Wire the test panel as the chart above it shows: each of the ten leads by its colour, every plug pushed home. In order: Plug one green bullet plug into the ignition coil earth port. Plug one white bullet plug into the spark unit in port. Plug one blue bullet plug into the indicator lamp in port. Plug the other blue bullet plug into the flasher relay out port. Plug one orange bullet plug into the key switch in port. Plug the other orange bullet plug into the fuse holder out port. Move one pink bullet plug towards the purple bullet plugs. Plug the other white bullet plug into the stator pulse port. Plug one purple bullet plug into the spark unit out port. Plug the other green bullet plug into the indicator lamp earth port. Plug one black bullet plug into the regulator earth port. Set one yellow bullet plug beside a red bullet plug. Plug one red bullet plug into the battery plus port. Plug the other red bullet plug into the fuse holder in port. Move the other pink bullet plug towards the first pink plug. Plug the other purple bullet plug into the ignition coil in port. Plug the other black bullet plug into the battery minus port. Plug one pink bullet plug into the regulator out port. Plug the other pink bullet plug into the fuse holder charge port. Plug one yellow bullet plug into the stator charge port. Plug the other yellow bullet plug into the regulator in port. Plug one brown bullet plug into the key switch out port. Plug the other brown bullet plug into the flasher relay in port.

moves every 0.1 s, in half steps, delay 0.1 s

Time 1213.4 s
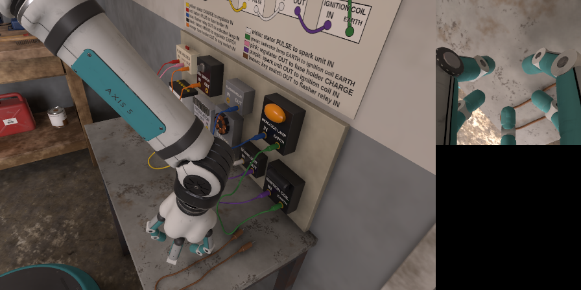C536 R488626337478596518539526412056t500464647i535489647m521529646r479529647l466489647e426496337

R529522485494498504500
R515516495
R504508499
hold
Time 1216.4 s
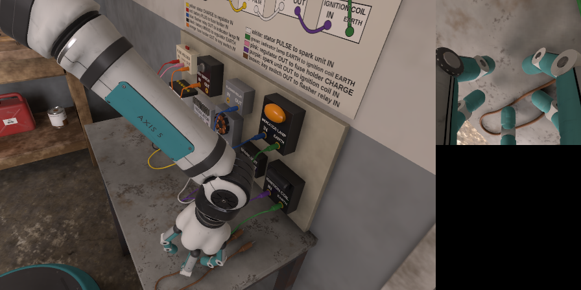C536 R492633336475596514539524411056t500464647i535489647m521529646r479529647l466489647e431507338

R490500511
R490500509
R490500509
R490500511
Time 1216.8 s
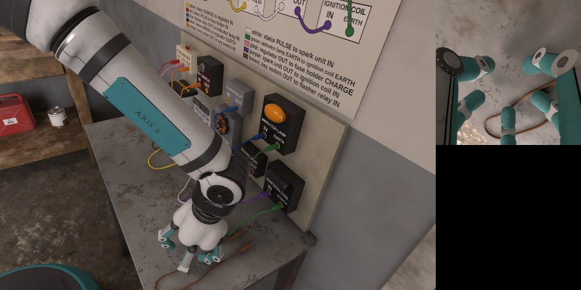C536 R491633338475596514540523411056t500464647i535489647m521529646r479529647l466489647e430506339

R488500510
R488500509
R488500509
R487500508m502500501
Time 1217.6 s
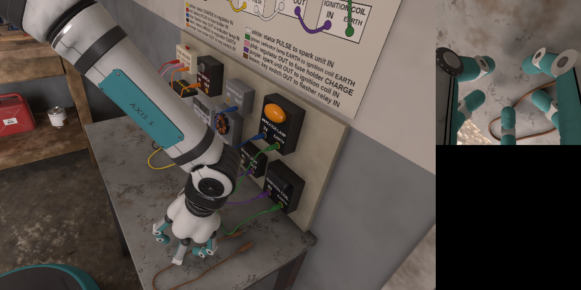C536 R487633341475596514540523411056t500464647i535489647m521529647r479529647l466489647e429503340

R487500506
R485500507
R485500507
R485500507
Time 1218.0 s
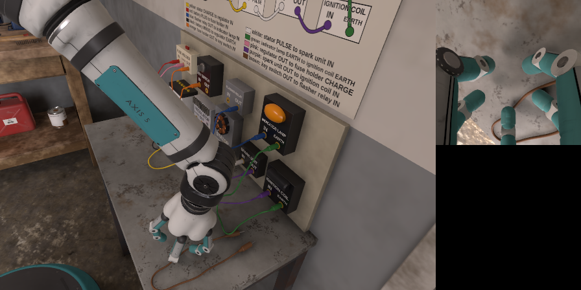C536 R485633343475596514540523411056t500464647i535489647m522529647r479529647l466489647e429501341

R485500507
R487500506m500501501
R487498506
R485500507
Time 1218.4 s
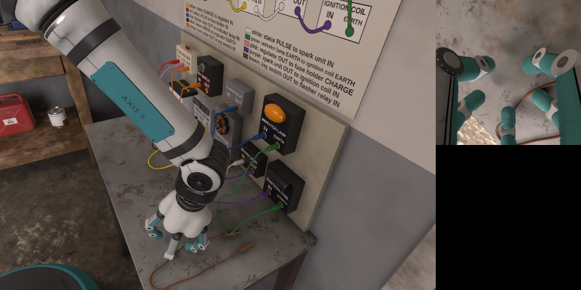C536 R483633344475596514540523411056t500464647i535489647m522529647r479529647l466489647e428500342

R487500508m500501500
R487500506
R487500506
R488500504
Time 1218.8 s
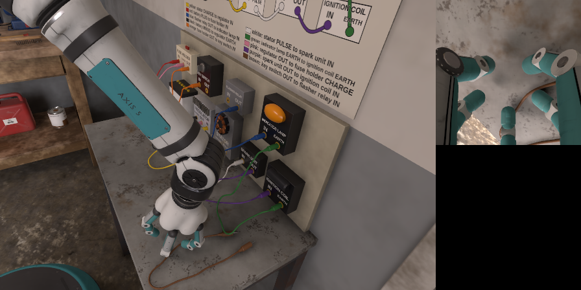C536 R481633346475596514540523411056t500464647i535489647m521529647r479529647l466489647e428498342

R486500503
R485500505
R486500503
R487500502
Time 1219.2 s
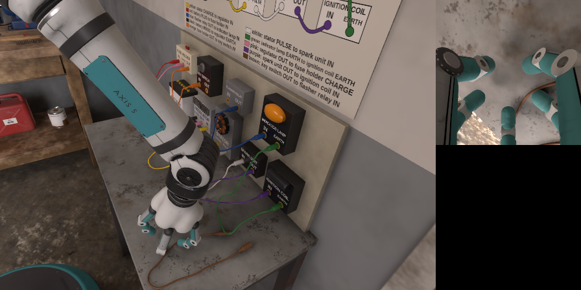C536 R479633347475596514540523411056t500464647i535489647m521529647r479529647l466489647e427497343

R487500502
R484500503
R483500505
R483500505
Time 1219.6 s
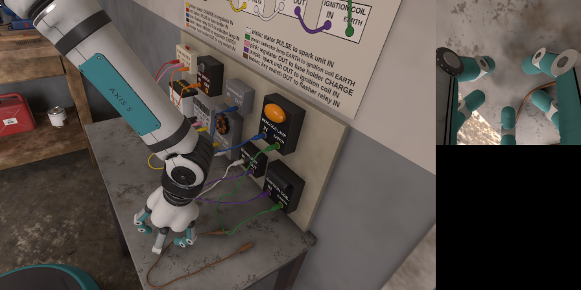C536 R476633347475596514540523411056t500464647i535489647m521529647r479529647l466489647e426495343

R484500503
R484500503
R486500503
R486500503
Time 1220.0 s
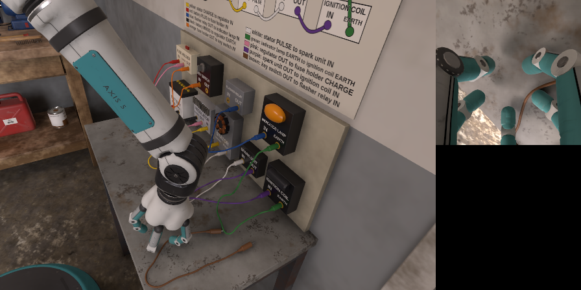C536 R474633348475596514540523411056t500464647i535489647m521529647r479529647l466489647e425494344

R486498503
R486498503
R486500503
R486500503
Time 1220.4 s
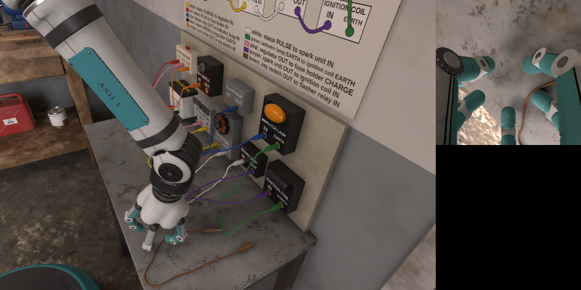C536 R471633349475596514540524411056t500464647i535489647m521529647r479529647l466489647e425492344

R486500503
R486500503
R486498503
R486498503
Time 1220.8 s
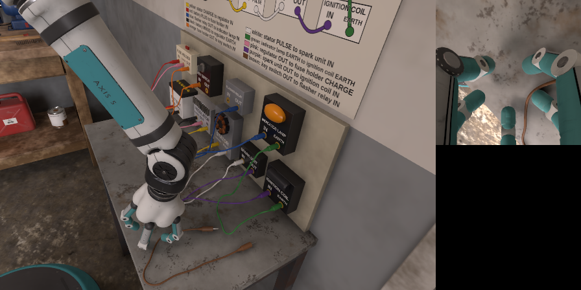C536 R469633349475596514540523411056t500464647i535489647m521529647r479529647l466489647e424491344

R486498503
R487500502m500501500
R489500502
R489500502
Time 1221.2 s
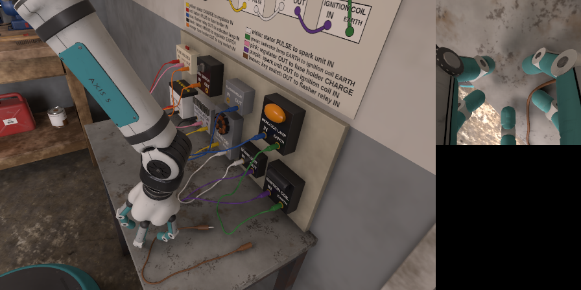C536 R467633350475596514540524411056t500464647i535489647m521529647r479529647l466489647e423490345

R487500502
R486500503
R486500503
R487500502
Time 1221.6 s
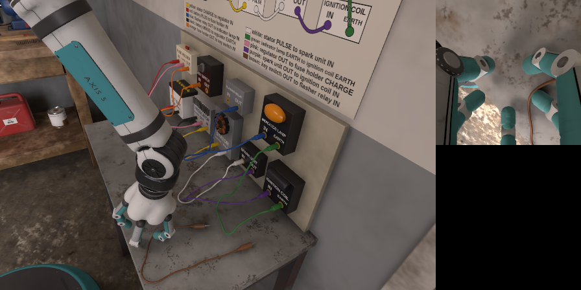C536 R464633351475596514540523411056t500464647i535489647m521529646r479529647l466489647e423489345

R487500502m500501501
R486500503
R486500503
R486500503
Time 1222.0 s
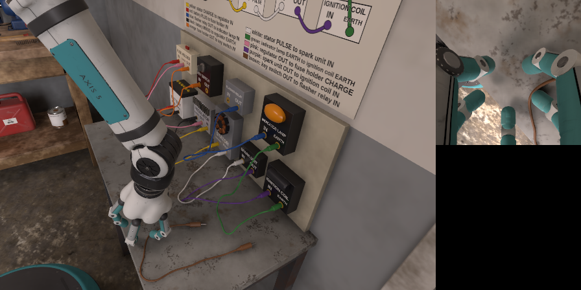C536 R462633351475596514540523411056t500464647i535489647m521529646r479529647l466489647e422488345

R484500503
R486500503
R486500503
R486500503
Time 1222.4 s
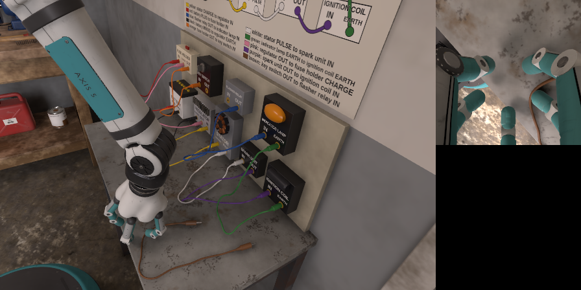C536 R460633352475596514540523411056t500464647i535489647m521529646r479529647l466489647e421487346

R486500503m501501501
R486500503
R487500502
R489500502
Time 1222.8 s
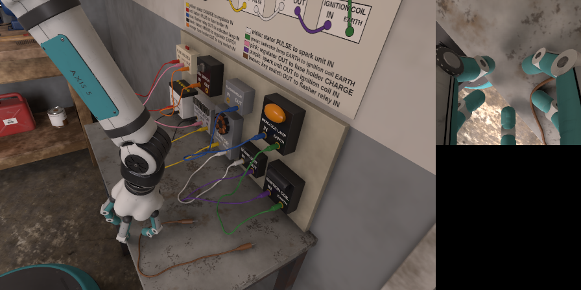C536 R457633353475596514539523411056t500464647i535489647m521529647r479529647l466489647e421486346

R491500501
hold
hold
hold
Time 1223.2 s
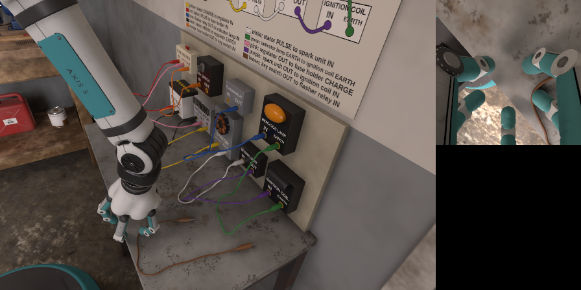C536 R456633353475596514539523411056t500464647i535489647m522529647r479529647l466489647e420485346

R503490497
R510478495
R517466493497500497500m499500500
R520460492494500494500m499499499
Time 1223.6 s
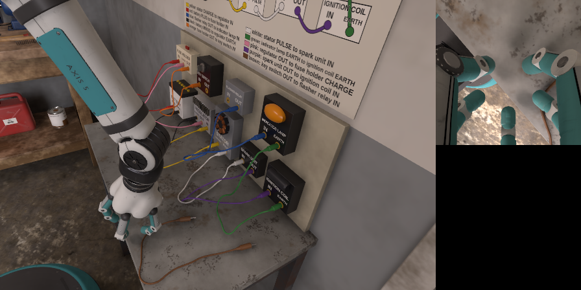C536 R458630353475596514540523411057t500464647i535489647m522530647r479529647l466489647e420484346

R525468490488502487500
R534480489484504479500t500502500i498500500m498497500r501498500l502501500
R538486488483506477500t500505500i495501500m497495500r503495500l505502500
R541488487484506475500t500508500i492502500m495493500r505493500l508503500
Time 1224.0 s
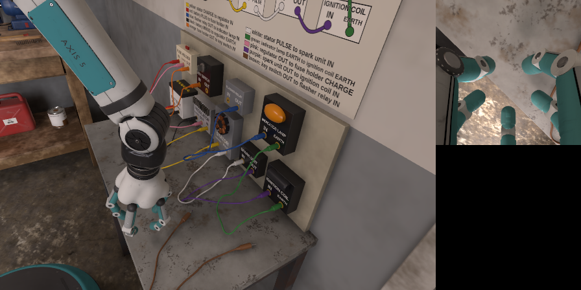C536 R465625350486599505540510409054t500465647i534489647m520528647r480528647l467489647e416479348

R541488487486506474500t500510500i490503500m494491500r507491500l510503500
R543486488489508473500t500505500i493502500m497495500r504495500l505502500
R545484488492510474500t500505500i495502500m497495500r504496500l505502500
R545486487495510473500t500502500i498501499m498497499r502497499l503501499
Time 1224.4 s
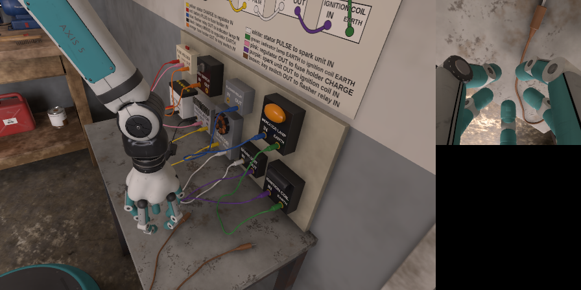C536 R475622347506600495534494406035t500474647i524492647m515520647r485520647l475492647e414476349

R545490480498510471500t500505498i493502497m495494497r505493497l508502497
R544494478499512472500t500502500i498501500m499499500r500499500l502500500
R547496476501512473500t500503499i497501499m498497499r502497499l503501499
R547498476503512474500t500499501i502500501m501502501r498502501l498500501
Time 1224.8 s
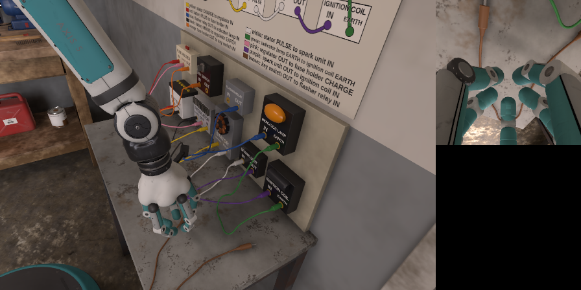C536 R486621343525597492524486404025t500478646i520493646m512517646r488516646l480493646e413476348

R548498473508512473500t500499501i501500501
R548500473511512474500
R548500473513510475500
R546500472513510475500
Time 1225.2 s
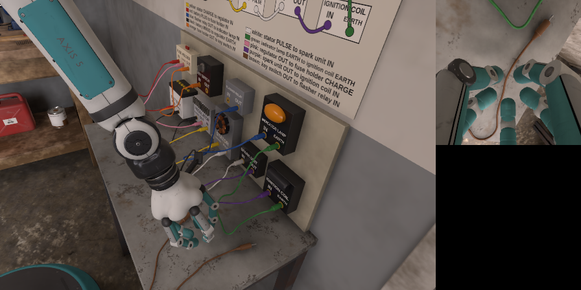C536 R498621337543590495512489401028t500478647i521493647m512518646r487517646l479494646e415478345

R545504480516508478500
R545508493520506480500
R545516506524504481500
R543520516525500484500
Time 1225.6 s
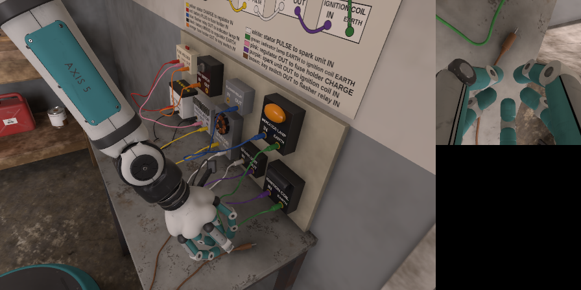C536 R509623335556582504506501400028t500478647i521493647m513518646r487517646l479494646e419484340

R536520517524498485500
R531516515521500488500
R521512512517500493500
R514508509513498494500
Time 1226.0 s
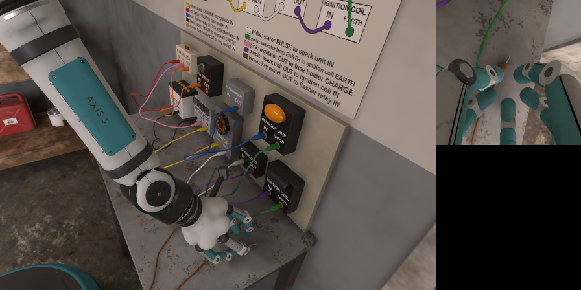C536 R517627339564575517507517402028t500478647i521493647m513518646r487517646l479494646e424492337

R505502504
hold
hold
hold
Rt500501499i499500500m500499500r501500500l501500500
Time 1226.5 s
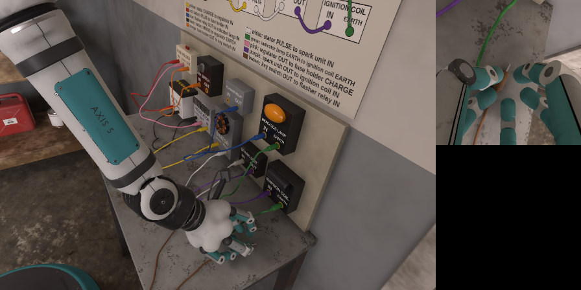C536 R519628340565573521508521403028t500478647i521493647m513518646r487517646l479494646e425495336

R499502502
R503506503t500501500
R503506503500502500500i499500500
R501506503
R499508502
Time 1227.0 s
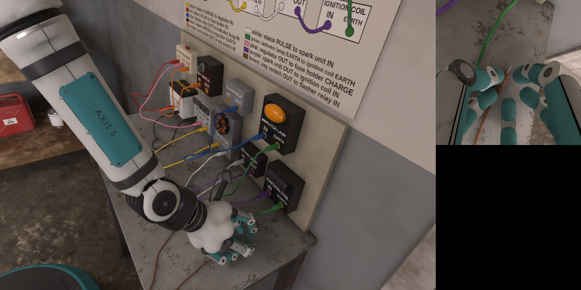C536 R519629340565573521507521403027t500479647i520493647m513517646r488517646l480494646e426496336

R499508502
R499508502
R497506501
R497506501
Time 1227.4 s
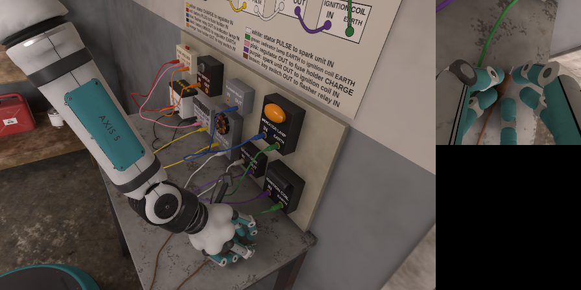C536 R520632340565573520507521402027t500479647i520493647m513517646r488517646l480494646e427499336

R498504499
R498504499
R496504499
R496504501
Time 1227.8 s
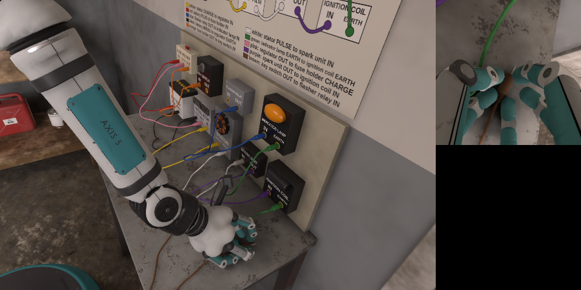C536 R520633340565573520507521402026t500479647i520493647m513517646r488517646l481493646e428500336

R496506501r498500501l499500501
R497506501l498501502
R497506501r496501502l497501502
R499508502l495501502
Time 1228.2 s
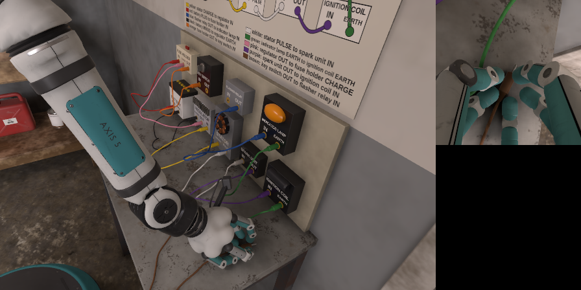C536 R520634340565573520507521402025t500479647i520493647m513517646r491516645l483493645e428500336

Rr494502502l494501502
Rl493501503
Rr493503503l492501503
Rr492503503
Rt500502500i499501500r495502503l495501503
R497508501t500505500i495502500m497497500r499498502l501502502
R497510501t500505500m495494501r500497502
R499510502t500505500i495502500m497496500r500497501l502503501
Rt500505500i495502500m497496500r500497501l502503501
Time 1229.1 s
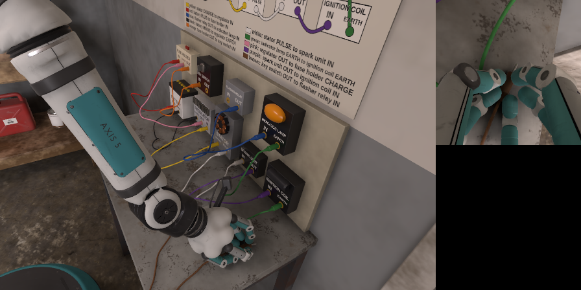C536 R520634340565573520507521402018t500483647i517495647m511515647r493513645l487494645e428501336

Rt500502499i497501498m498497498r498498500l499502500
Rt500505497i493502496m495493496r501494498l504504498
Rt500506496i493502495m494492494r502493496l505504496
Ri494502497m494493496r501493497l505504497
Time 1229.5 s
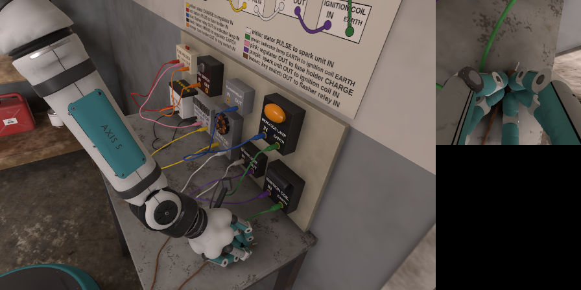C536 R520635340565573520507521402011t500486646i512496645m509511646r495511645l490494645e428501336

Rt500505498
Rt500504498m495495497r501494498l504504498
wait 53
R497500501
R497498501
R498496499
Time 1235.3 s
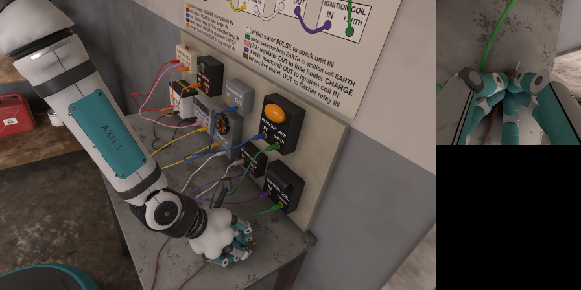C536 R520635340565573520507521402008t500487646i509497644m508509646r496510645l490494645e428501336

R498494499
R498494499
R498492499
R496490499t500505498i496502498m495494496r502493496l506504497
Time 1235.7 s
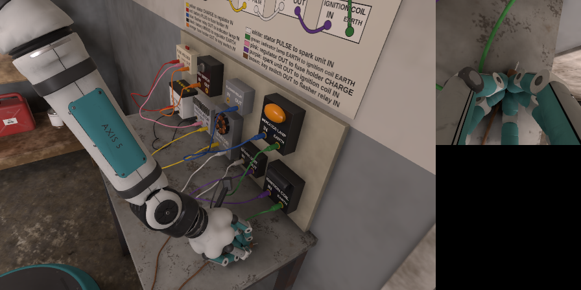C536 R520634340565573520507521402008t500487646i509497644m508509646r495510646l490495645e428501336

R494488498t500506497i494502497m494493495r503492495l507504496
R495486496t500504498i496502498m496495497r502494497l505504497
R495486496t500504498m495495497r502494497
R495488496
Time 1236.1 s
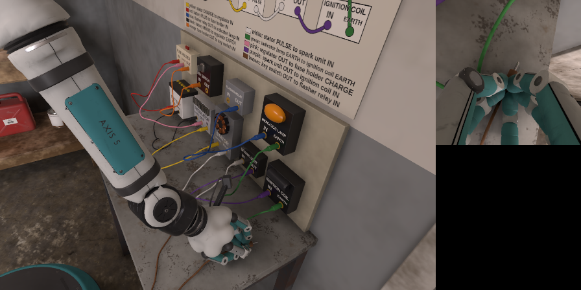C536 R520633340565573520507521402008t500488646i509497644m507509646r495510645l490495645e427499336

R495490496
Rt500505498
hold
hold
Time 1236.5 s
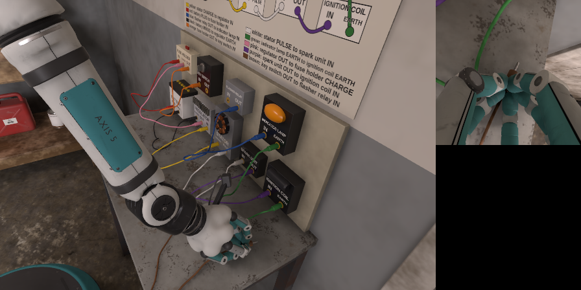C536 R519631339565573520507521402008t500487646i509497645m507509646r495511646l490495645e426498335

Ri496502498m495494496l506504497
Rr502493497
R496496501
Rr503493496
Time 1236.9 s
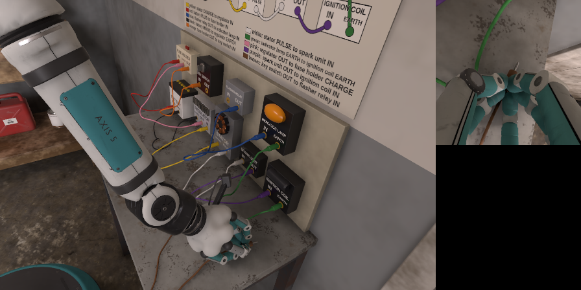C536 R519631339565573520507521402008t500488646i509497645m507509646r495511646l490495646e427498335

R497496501t500505497
hold
hold
hold
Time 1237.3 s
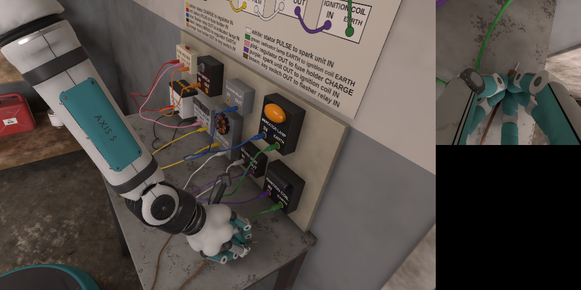C536 R519631339565573520507521402008t500488646i509497645m507509646r495511646l490495646e426497335

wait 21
R491488497501498498500
R486476493501496496500
R478462486502494494500
R473454482502494494500
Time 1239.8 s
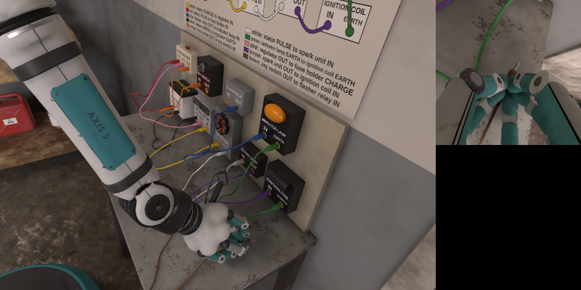C536 R517628338566572522509521403008t500488646i509497645m507509646r495511646l490495646e425496335

R467454484502492494500
R464458489502490494500
R461460497501490496500
R460460500501490498500
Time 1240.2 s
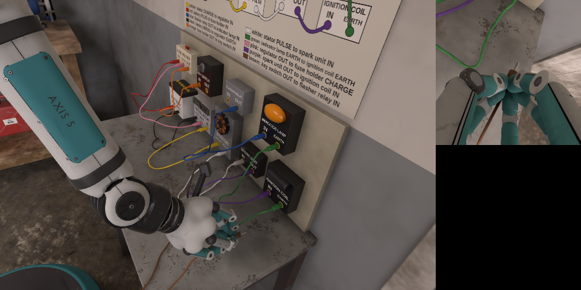C536 R510618335567569527516522404008t500488646i509497645m507509646r495511646l490495646e420487331

R458458504501488498500
R459458502501488498500
R460460500503488499500
R459462502503488499500
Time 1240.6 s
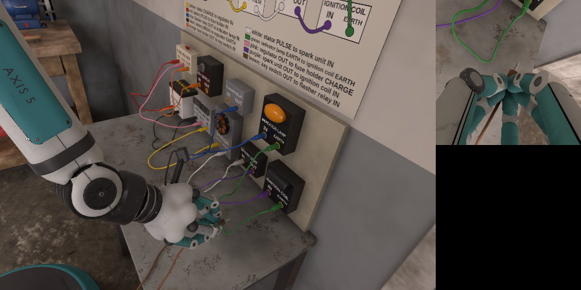C536 R501610336566568533525522406008t500488646i509497645m507509646r495511646l490495646e413479330

R458464510501488498500
R460470517501488498500
R460478528500488500500
R461484537500488500500
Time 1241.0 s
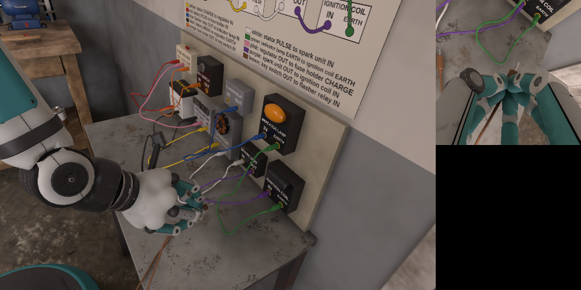C536 R493603339563567539533523408008t500488646i509497645m507509646r495511646l490495646e407472329

R462486541500488500500
R462486540502488501500
R460486539502488501500
R460488539500488500500
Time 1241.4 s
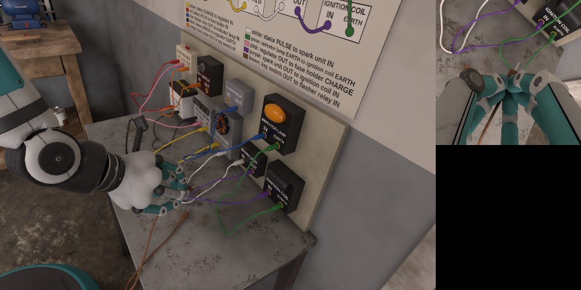C536 R484600348559567545541523412008t500488646i509497645m507509646r495511646l490495646e403468332

R462486541500488500500
R462486541500488500500
R460486541500488500500
R460488541500488500500
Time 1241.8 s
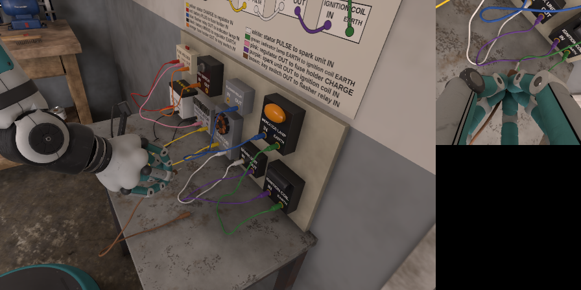C536 R476597357555567550549522416008t500488646i509497645m507509646r495511646l490495646e399464336

R462492541500488500500
R465494543502488501500
R469496544502486501500
R469498546500486500500
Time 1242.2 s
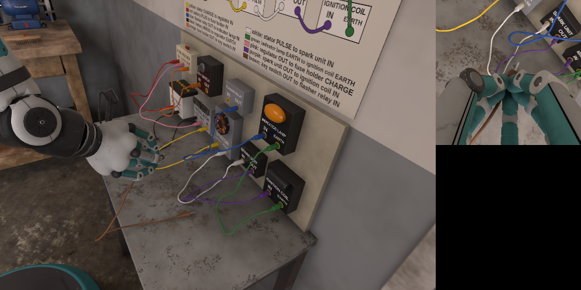C536 R468596367550567555556523420008t500488646i509497645m507509646r495511646l490495646e395461340

R469500544500486500500
R467500543500486500500
R469502546500486500500
R470502549502486501500
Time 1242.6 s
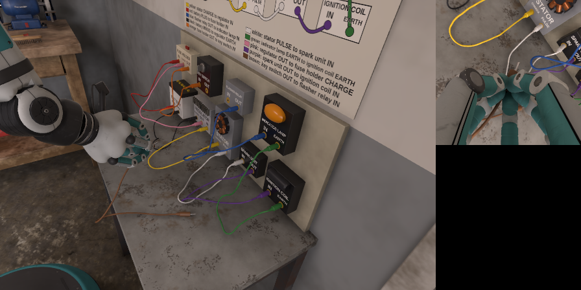C536 R461596377545567559564522427008t500488646i509497645m507509646r495511646l490495646e394460343

R470502547502486501500
R469502544500486500500
R467500543500486500500
R467500543500486500500
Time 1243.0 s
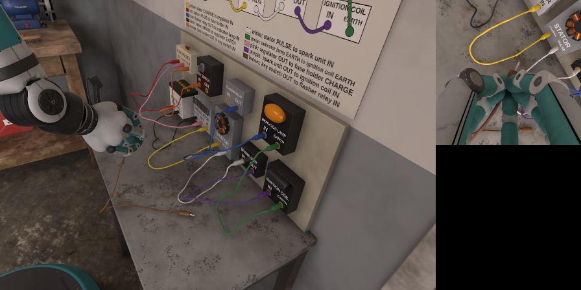C536 R455597387538567564571523434008t500488646i509497645m507509646r495511646l490495646e394460348

R469502544500488500500
R471504545500490500500
R471504545502492501500
R469504546502492501500
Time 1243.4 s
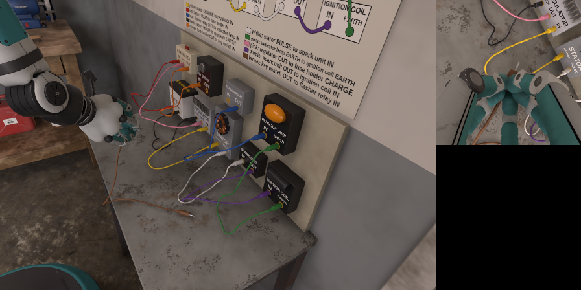C536 R448598398532567567577523440008t500488646i509497645m507509646r495511646l490495646e394460352

R469504546500494500500
R469504546500494500500t500506497i494502497m495493495r503492496l507504496
R472502543501494498500t500507497i493503496m494492495r504491495l508504495
R476502536501494498500t500505497i496502497m495494496r503493496l506504496
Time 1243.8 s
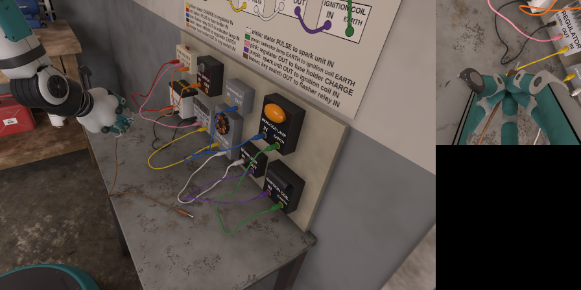C536 R442599408529567568579523444007t500488646i509497645m507509646r495510646l490495646e393460358

R482502527
R487500519502496501500t500505497i495502497r503492496l507504496
R493500508t500506497i494502497m494493495r504491495l508504495
Rt500507496i493503496m493492494r505490494l509505494
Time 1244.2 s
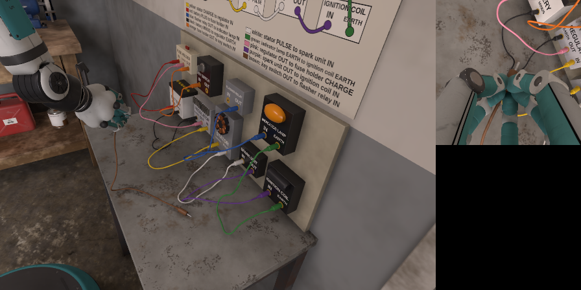C536 R438599414527567569581523446007t500488646i509497645m507509646r495510646l490495646e393460362

R498498499500500500500t500508496i491503495m493491493r505489493l510505494
hold
Rt500508496m493491493l510505494
hold
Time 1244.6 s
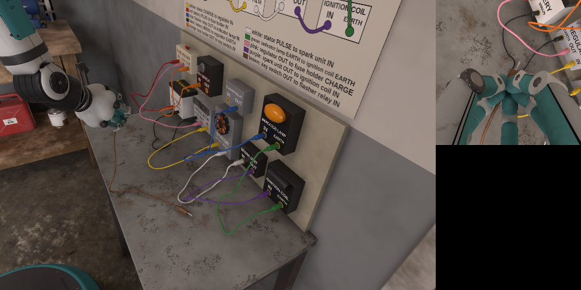C536 R438599414527567569581523446006t500488646i508497644m507508646r495510646l490495646e393460362

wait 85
R492502504500498500500
R485506512497494501500
R478508520497488501500
R472508524496486501500
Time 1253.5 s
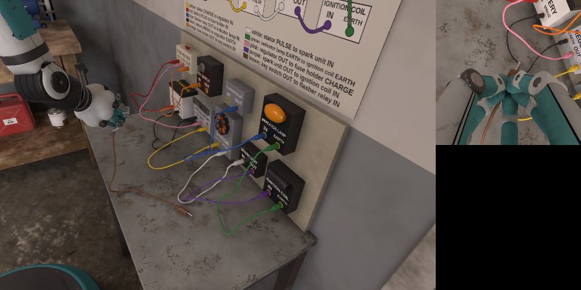C536 R436600416525568569583523449006t500488646i508497644m507508646r495510646l490495646e393460363

R469510527496486501500
R466512528497486501500
R466512528497484501500
R466510528496484501500
